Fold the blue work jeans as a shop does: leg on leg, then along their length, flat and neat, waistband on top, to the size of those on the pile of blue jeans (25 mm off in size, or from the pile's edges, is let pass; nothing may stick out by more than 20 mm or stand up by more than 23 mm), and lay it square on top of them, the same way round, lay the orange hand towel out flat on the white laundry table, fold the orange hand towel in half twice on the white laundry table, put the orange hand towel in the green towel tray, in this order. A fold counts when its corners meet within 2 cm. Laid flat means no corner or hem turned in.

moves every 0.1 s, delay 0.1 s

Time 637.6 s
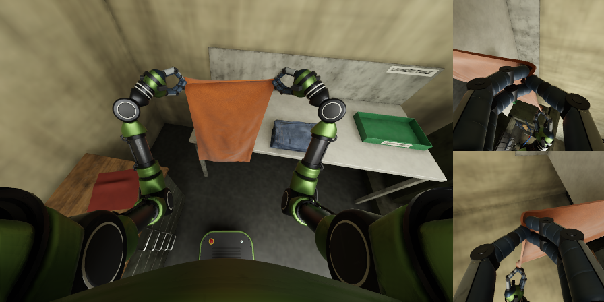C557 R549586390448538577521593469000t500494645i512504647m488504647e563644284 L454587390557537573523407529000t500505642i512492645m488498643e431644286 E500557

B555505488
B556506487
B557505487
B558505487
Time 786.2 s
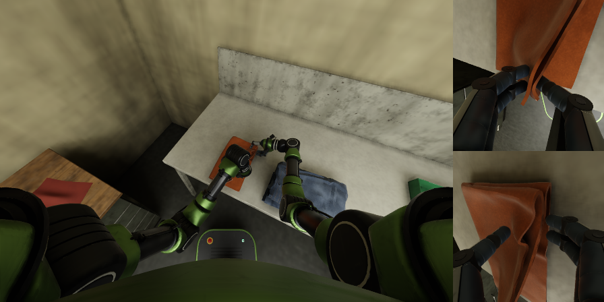C557 R543699381452584526577554466046t500468646i512530647m488531647e560646278 L503683334468591526585539465003t500513646i512493648m488493648e455651262 E500557

R486502499
R486500503
R486499505
R486498506
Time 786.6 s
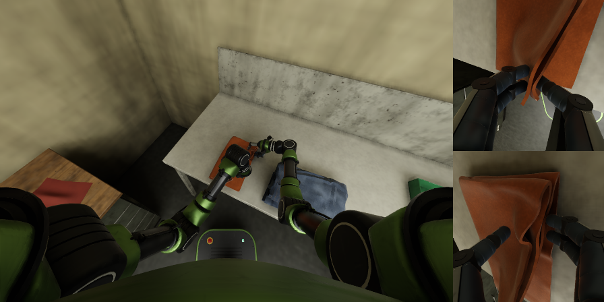C557 R539701380452584525577554466046t500468646i512531647m488531647e559647277 L503683334468591526585539465003t500513646i512493648m488493648e455651263 E500557

R486498506
R486499506
R485500506
R488499508
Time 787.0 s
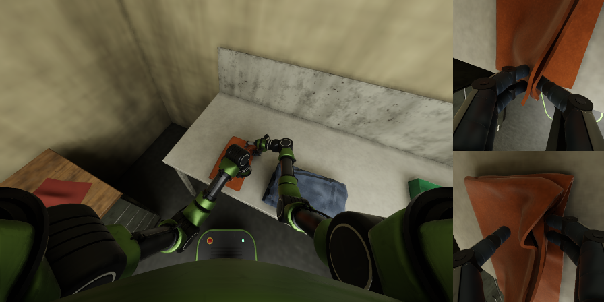C557 R535701383452584525577554466046t500468646i512531647m488531647e558646279 L503683334468591526585539465003t500513646i512493648m488493648e455651262 E500557

R493497511
R497496513
R499495513
R500496512
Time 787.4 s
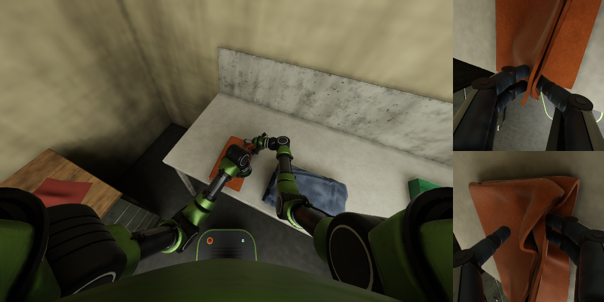C557 R532700386452584525577554466046t500468646i512531647m488531647e557645282 L503683334468591526585539465003t500513646i512493648m488493648e455651262 E500557

R501496511
R500498508
R500498506
R499499503
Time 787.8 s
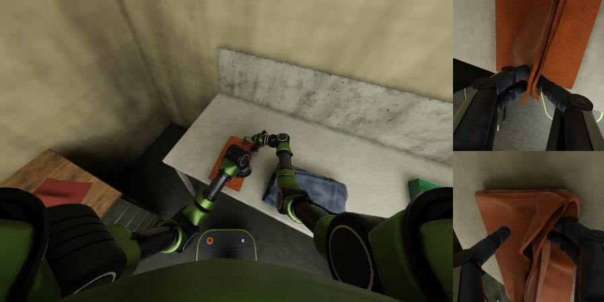C557 R532699390452584525577554466046t500468646i512531647m488531647e558643286 L503683334468591526585539465003t500513646i512493648m488493648e455651262 E500557

hold
hold
Ri500501500
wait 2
R501499499 L499499499
R503499498 L499498499
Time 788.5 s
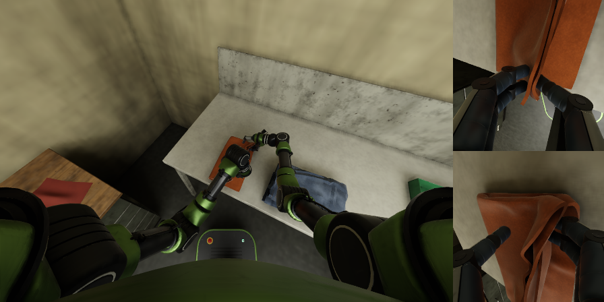C557 R532699391452584525577554466047t500468646i512531647m488531647e558643287 L503683334468591526585539465003t500513646i512493648m488493648e455651262 E500557

R506500496 L498497499500501499500
R508501495 L498497500
R510501494 L497496501500501498500
R511501493 L497496502
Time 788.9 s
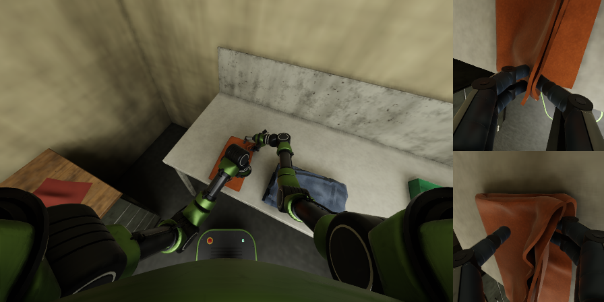C557 R534700390452584526577554466047t500468646i512531647m488531647e558643287 L503682334469592526585539465003t500513646i512493648m488493648e454651262 E500557

R512501492 L496495502500500498500
R513501492 L496495502500500498500
R513501491 L495494503500500497500
R513500490 L495494503
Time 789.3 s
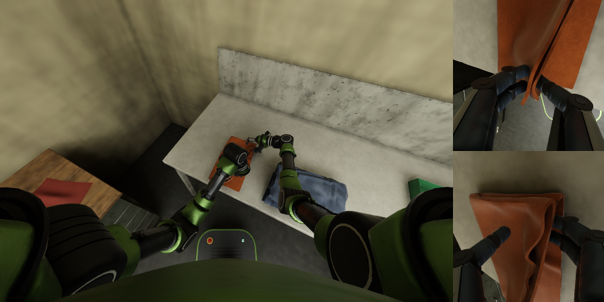C557 R538700388452584526577554466047t500468646i512531647m488531647e560643285 L502681335471592526586537464003t500513646i512493648m488493648e454651263 E500557

R512500490 L494493504501500497500
R512499490 L493492505
R512499490 L492491505501501497500
R512498489 L492491505501501497500
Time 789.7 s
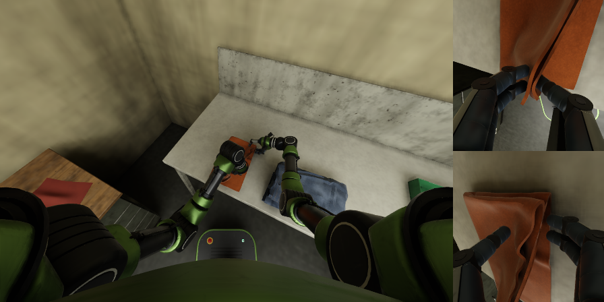C557 R542700386452584526577554466047t500468646i512531647m488531647e561644283 L501679336474593526587535465003t500513646i512493648m488493648e453651263 E500557

R507497488 L492491505501501497500
R502496487 L490490505501500496500
R498496486 L489489505501500496500
R496496487 L488490505502500496500
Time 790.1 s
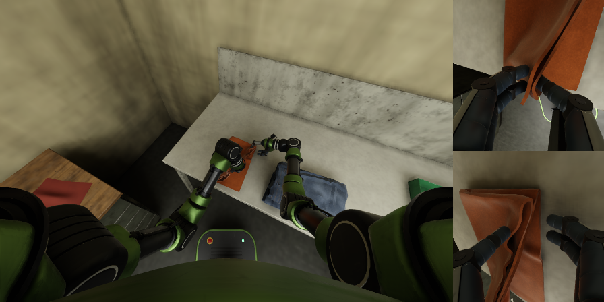C557 R545700382452584526577554466047t500468646i512531647m488531647e561646280 L498677339477593527588532464003t500513646i512494648m488493647e452651263 E500557

R496495489 L489491505502500496500
R497496490 L490492504
R498497492 L492494503501500497500
R498498494 L494495502
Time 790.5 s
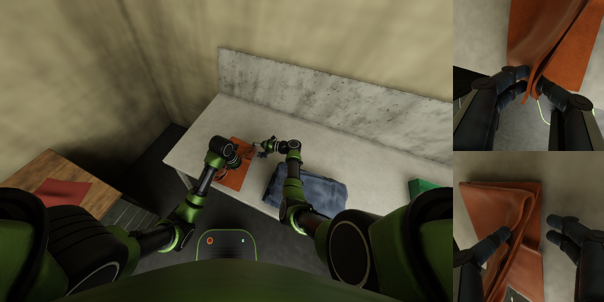C557 R544699378452584526577554466047t500468646i512531647m488531647e560647276 L495674341482594529589528464003t500513646i512494648m488494647e451651263 E500557

hold
hold
hold
hold
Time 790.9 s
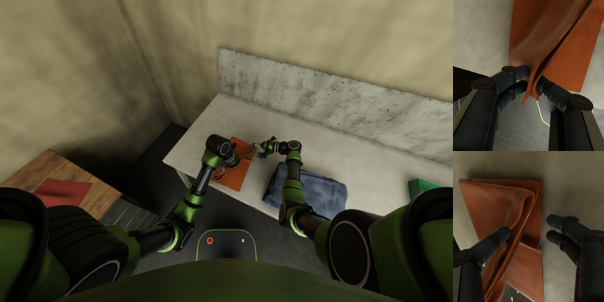C557 R544699377452584526577554466047t500468646i512531647m488531647e559648274 L494673341483594529590527465003t500513646i512494648m488494647e450651263 E500557

R498499499
R496499499
R493498500
R490498500
R488498501
R485498501
